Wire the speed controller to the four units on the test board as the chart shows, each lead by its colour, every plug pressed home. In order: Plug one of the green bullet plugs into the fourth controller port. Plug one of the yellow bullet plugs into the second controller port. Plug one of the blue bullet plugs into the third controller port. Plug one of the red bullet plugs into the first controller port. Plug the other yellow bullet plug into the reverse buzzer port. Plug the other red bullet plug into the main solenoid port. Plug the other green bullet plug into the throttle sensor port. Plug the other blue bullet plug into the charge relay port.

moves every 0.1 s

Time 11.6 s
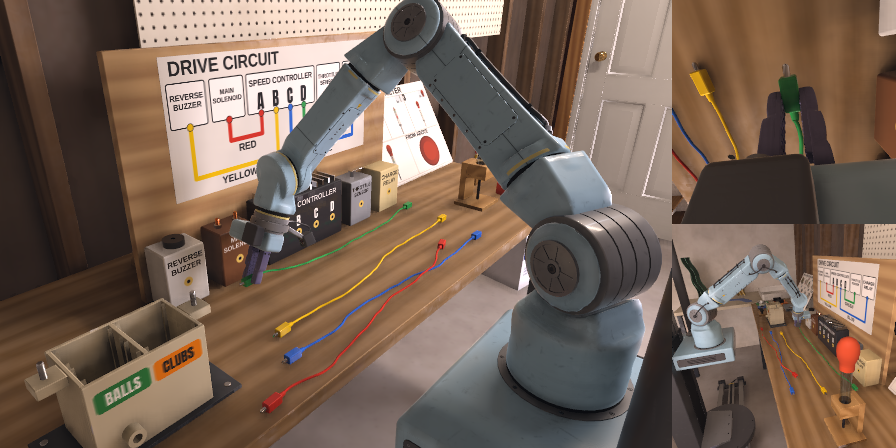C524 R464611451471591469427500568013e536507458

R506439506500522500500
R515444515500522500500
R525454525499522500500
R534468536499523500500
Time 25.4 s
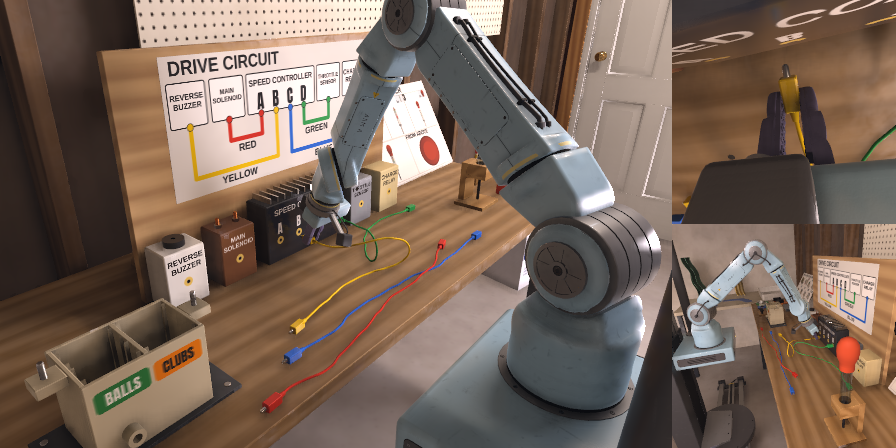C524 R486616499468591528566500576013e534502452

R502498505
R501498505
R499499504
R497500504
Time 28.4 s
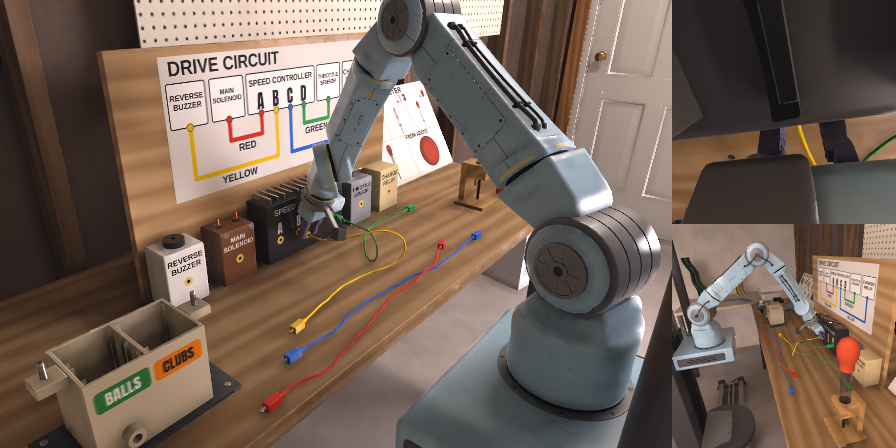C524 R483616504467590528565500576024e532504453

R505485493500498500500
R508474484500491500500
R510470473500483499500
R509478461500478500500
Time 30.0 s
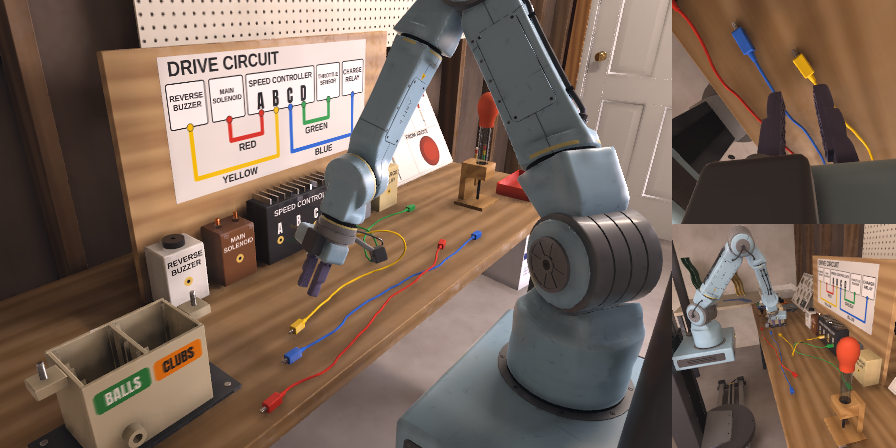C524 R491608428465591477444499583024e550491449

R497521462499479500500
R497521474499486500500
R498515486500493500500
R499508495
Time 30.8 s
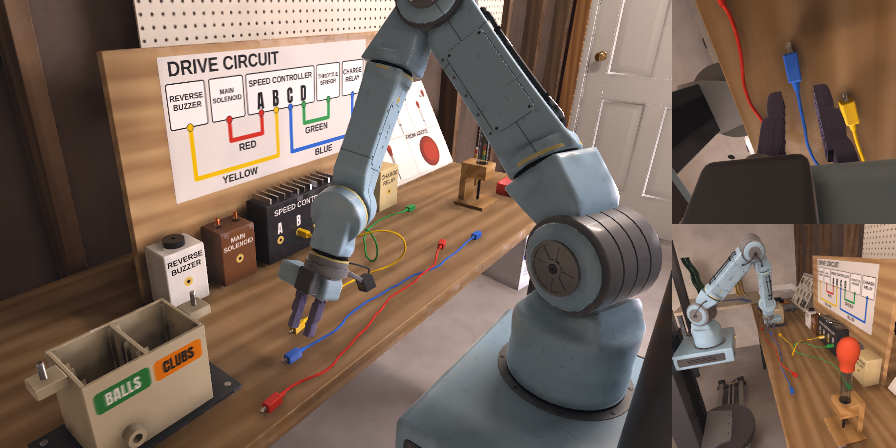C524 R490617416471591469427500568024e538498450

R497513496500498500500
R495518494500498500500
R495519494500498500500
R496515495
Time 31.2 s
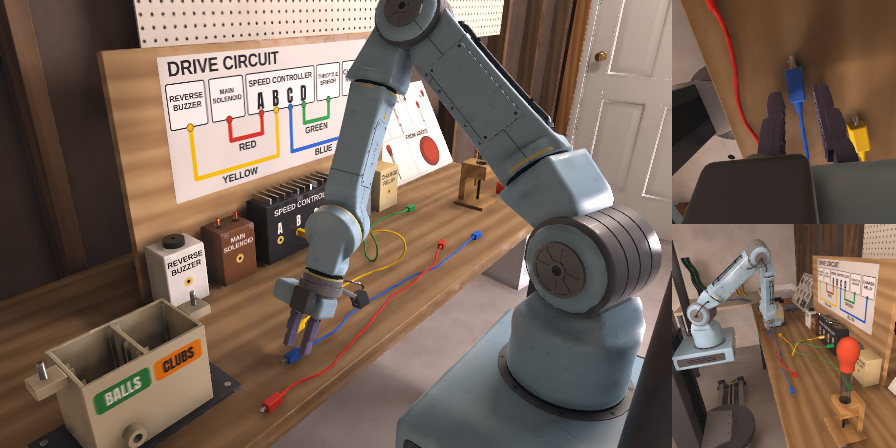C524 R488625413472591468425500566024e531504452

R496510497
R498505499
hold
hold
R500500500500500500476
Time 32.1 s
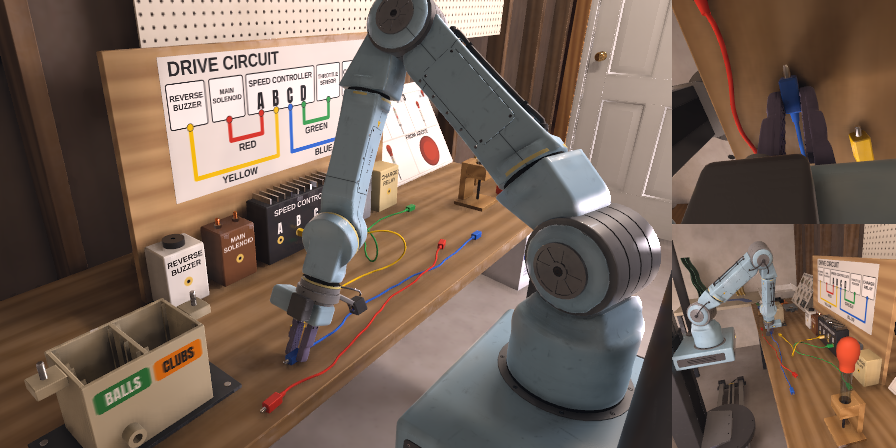C524 R487626413472591468425500566013e528506452

hold
hold
hold
R500491499500501500500
R499480498500503500500
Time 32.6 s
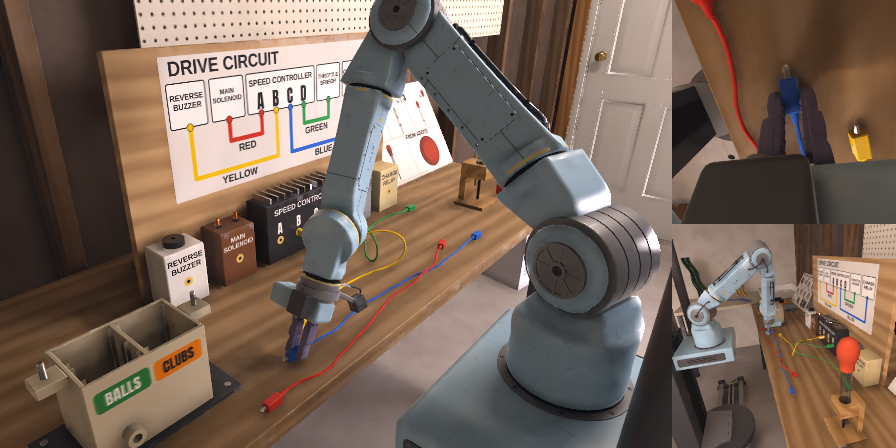C524 R487624413472591468426500567013e529505451

R498463498500509500500
R497450499500514500500
R499442503500517500500
R501441508500518500500
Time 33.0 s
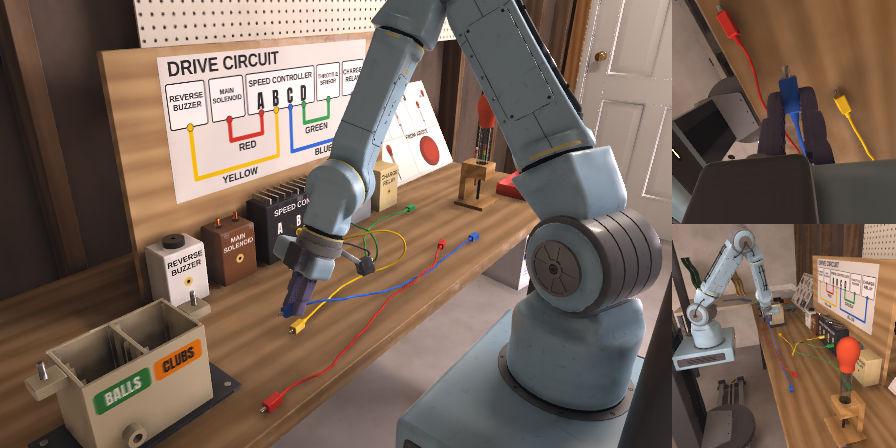C524 R486602414465591476442499581013e542488440

R504444520499519500500
R508450532499519500500e547470469
R511464546499519500500e537481478
R514477555500519500500e528490491
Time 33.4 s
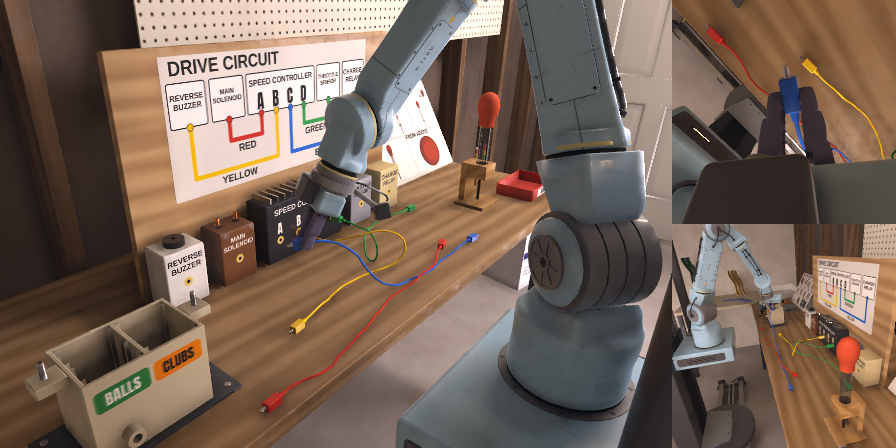C524 R491583429460590486468500595013e562475427

R515491560500520500500e519498504
R516499561500520500500e512503510
R516504561500519500500
R517505561500520500500
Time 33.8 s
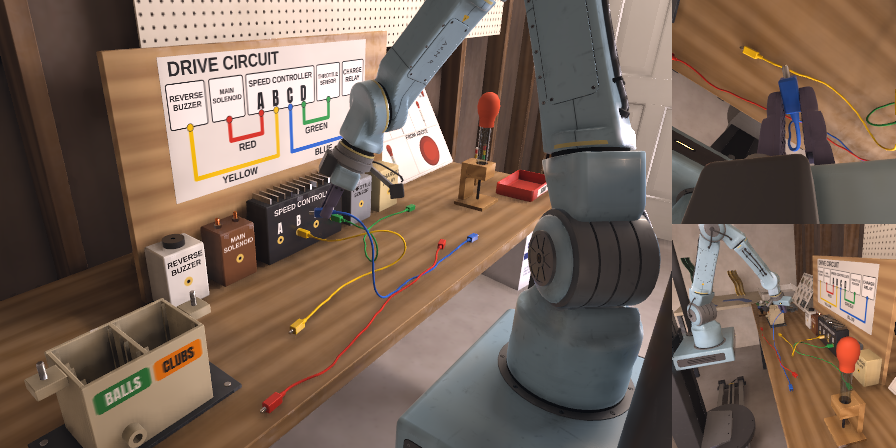C524 R498582456457590498497501600013e568475431

R517506559500520500500
R516507560501520499500
R514510560501519499500
R512515558501519500500
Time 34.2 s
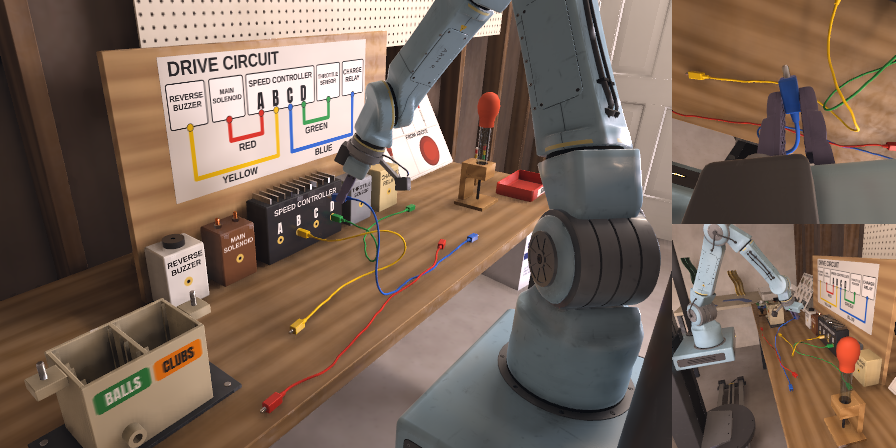C524 R504585479459591509523500597013e568479438

R508525555500519500500
R502535549500519500500
R493547536501519500500
R487552523501519500500
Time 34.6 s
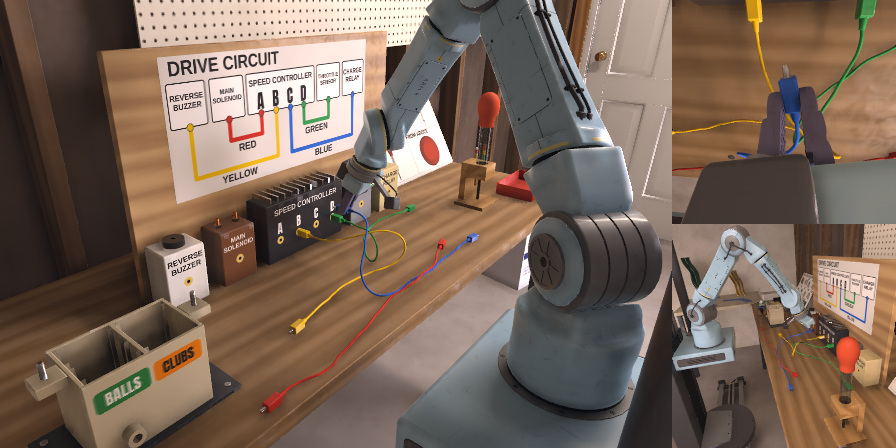C524 R505599500463591520549501587013e560490452

R480547519501516499500
R477536519501511499500
R480523515501507500500
R487512510
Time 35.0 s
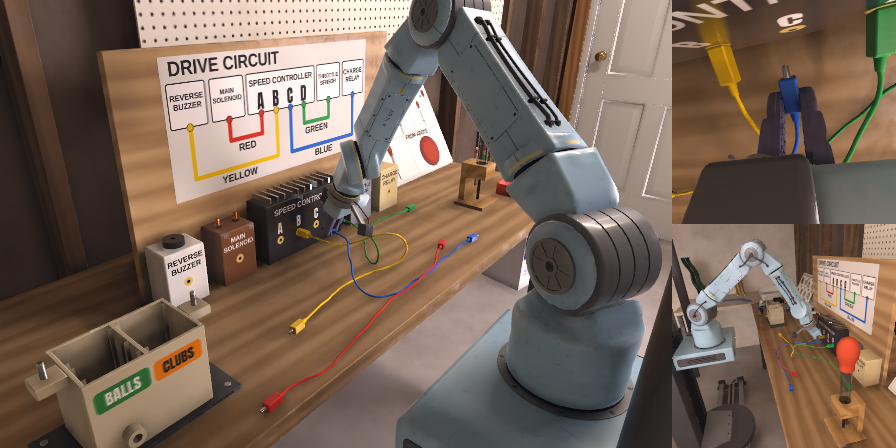C524 R496616508468590528565500576013e545502458

R494504504500501500500
R497502500
hold
R500500500
hold
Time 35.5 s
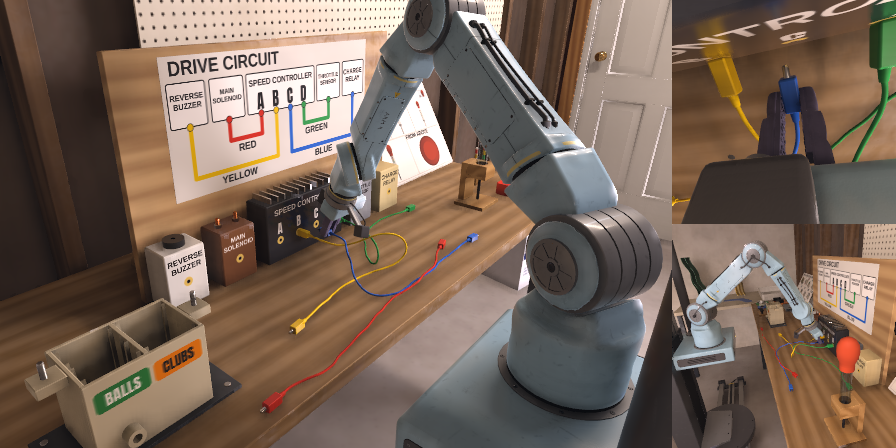C524 R495617509468591528565500576013e543504459

R501499502
R501498504
R502497505
R502498505
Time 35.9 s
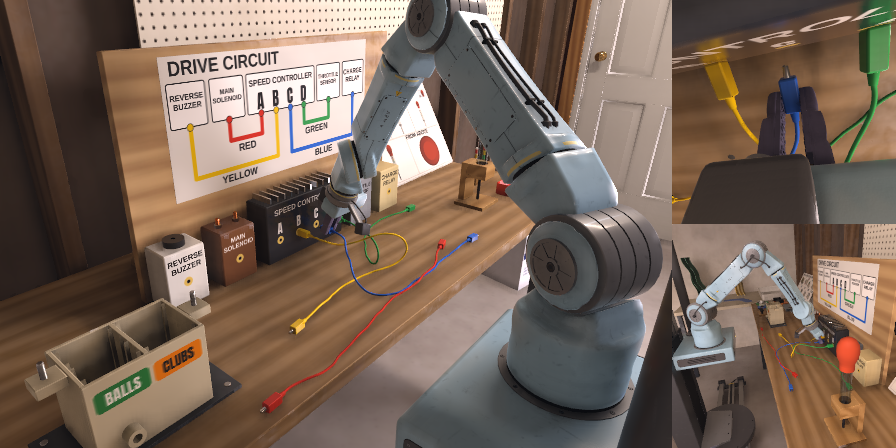C524 R496616511468591528565500576013e543504459

R501498505
R498499504
R496500504
R495500504
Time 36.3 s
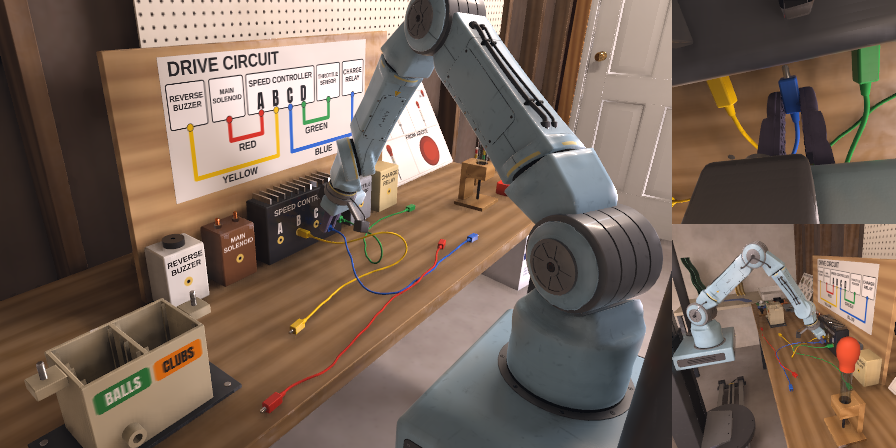C524 R495616513468591528565500576013e543505459

R496500503
R496500503
R495500504
R495500504
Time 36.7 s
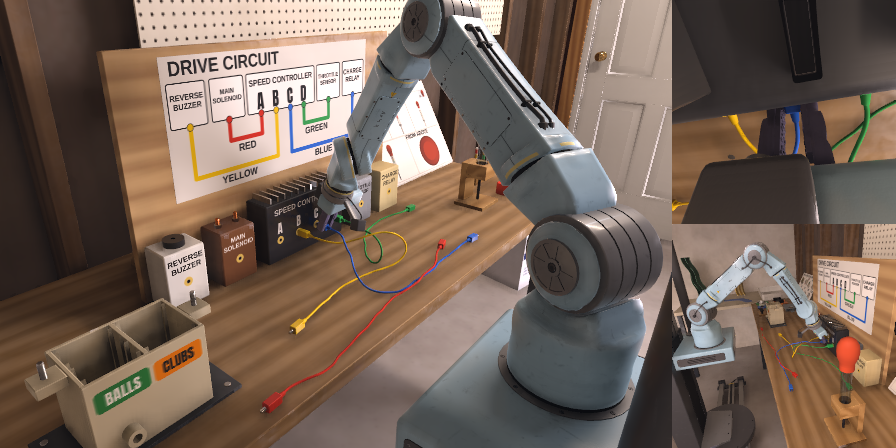C524 R493616514468591527565500576013e541506459

R494500505
R493500506
R492500507
R493499506
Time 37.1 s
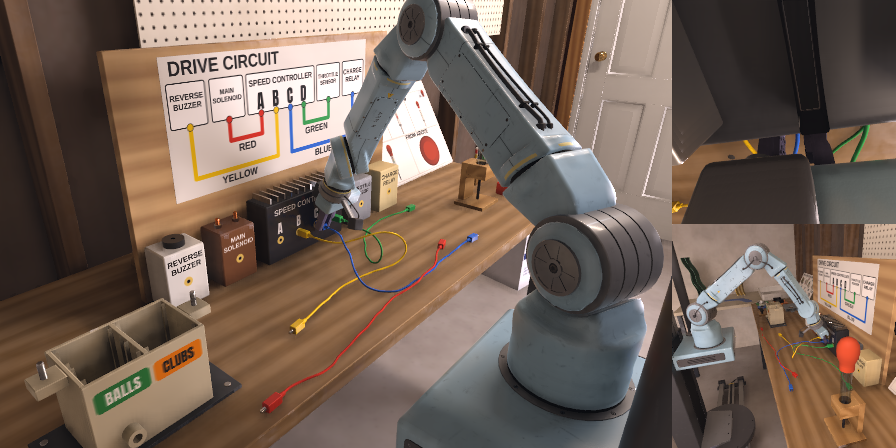C524 R492616515469591527566500575013e540506459

R500500500
hold
hold
hold
hold
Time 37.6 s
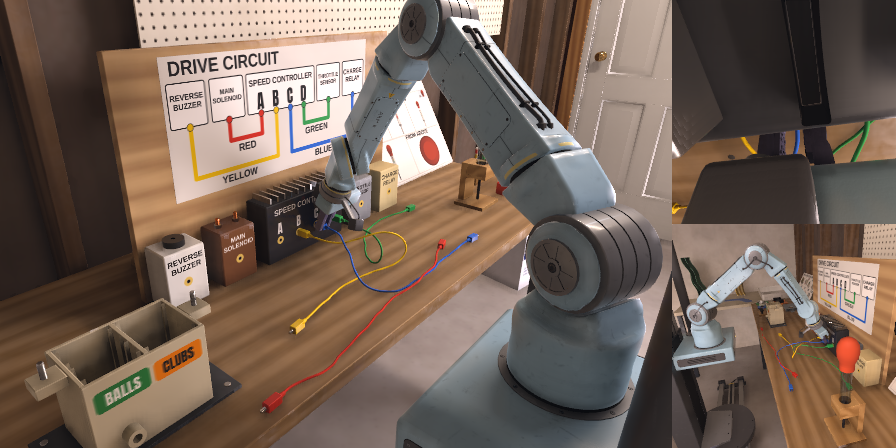C524 R492616515468591528565500576013e541506460

hold
hold
hold
R500499499
hold
hold
R500500500
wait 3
R500500500500500500514
R500500500500500500511
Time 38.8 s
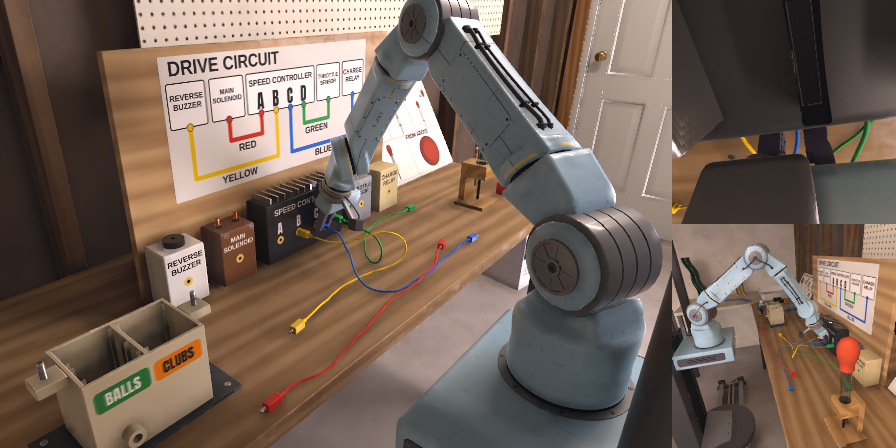C524 R492616515468591528565500576017e541506460

hold
hold
hold
hold
R502493498
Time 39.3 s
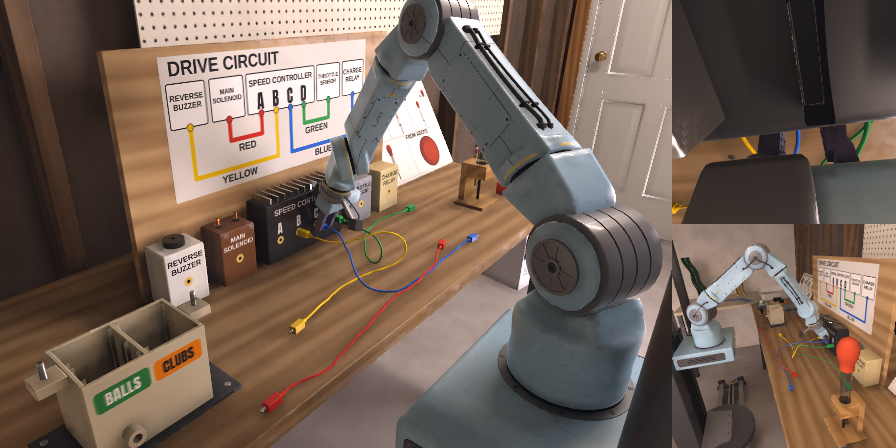C524 R492615514468591528565500576024e541506460

R504486494500502500500
R511476490500508500500
R518471487500515500500
R530476490500520500500
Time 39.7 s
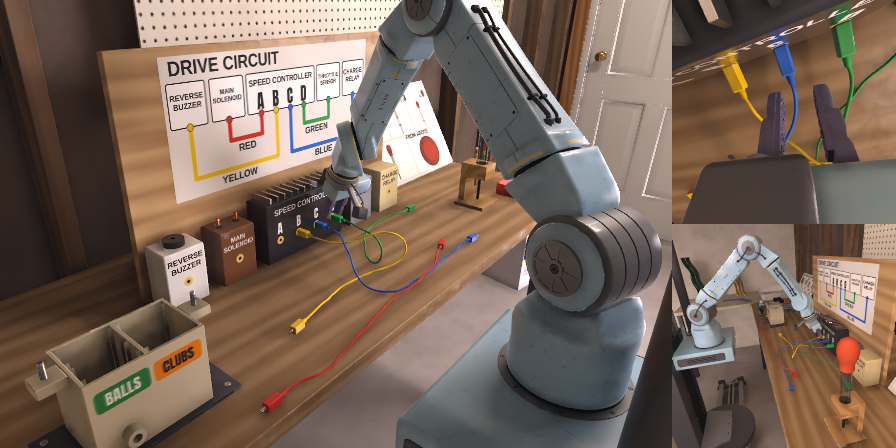C524 R498605510472590532576500565024e541497451

R540488494500523500500
R546499498500525500500
R547504499500525499500
R547505500500525499500
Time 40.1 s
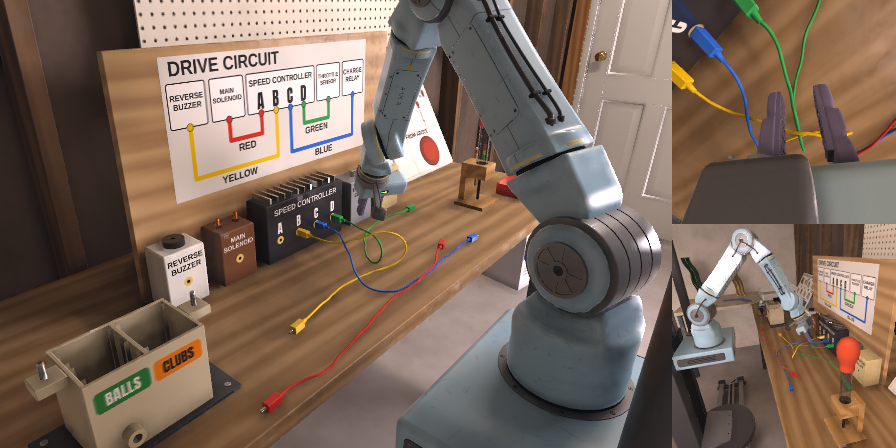C524 R518604509486591540595500532024e541491444

R548506499500525500500
R550506498500525500500
R549506498500525499500
R547506499500525499500
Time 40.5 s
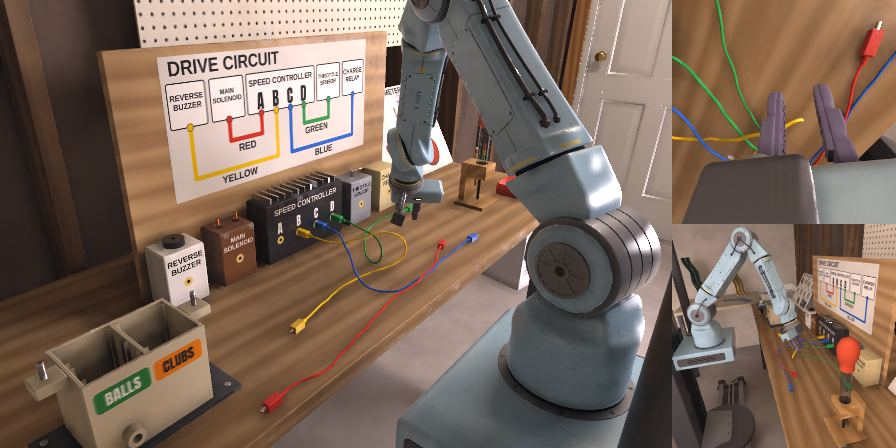C524 R540607508502590543600500494024e541491443

R546508501500524500500
R541515504500522500500
R534521506499520500500
R522520506499513499500
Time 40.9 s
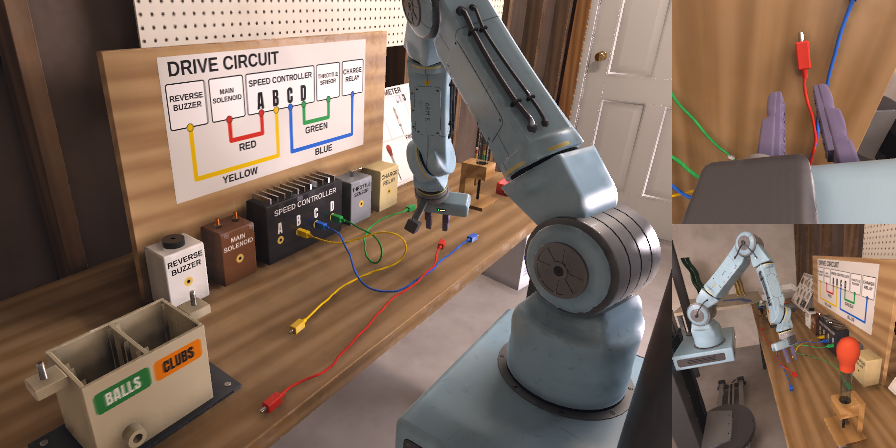C524 R556614510515591539593500463024e540496449

R511515505500506499500
R504509502
hold
hold
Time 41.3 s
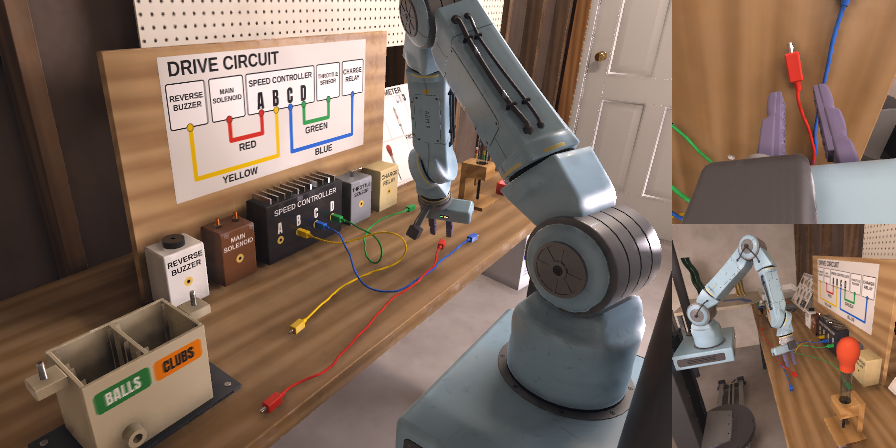C524 R558617511517591539592500461024e539499452

hold
R500505503
R501512505500501500500
R502518507
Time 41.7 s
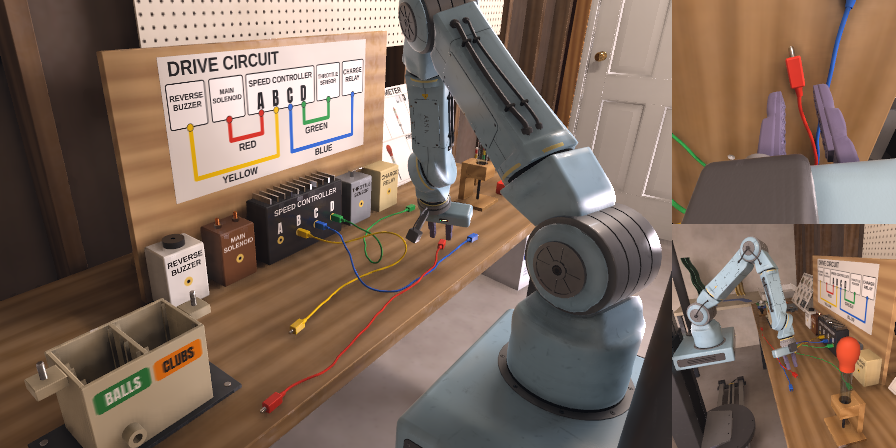C524 R558620512517591539592499460024e539501454

R503519508
R503516506
R502510504
hold
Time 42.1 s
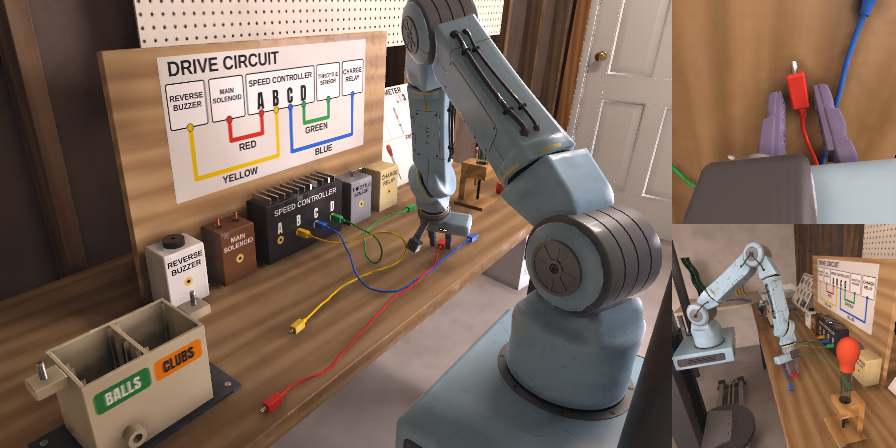C524 R559626515517591539592499460024e541506460

hold
R500500500
R500500500500500500476
hold
hold
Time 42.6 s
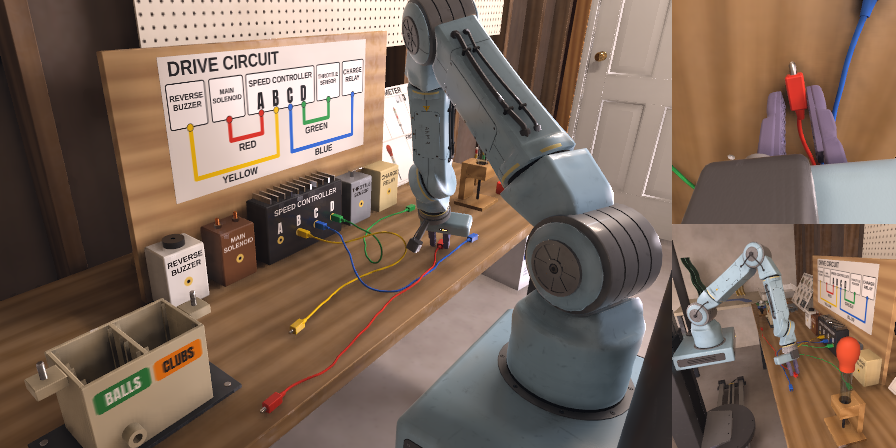C524 R559626515517591539592500460019e542506460

hold
hold
hold
hold
hold
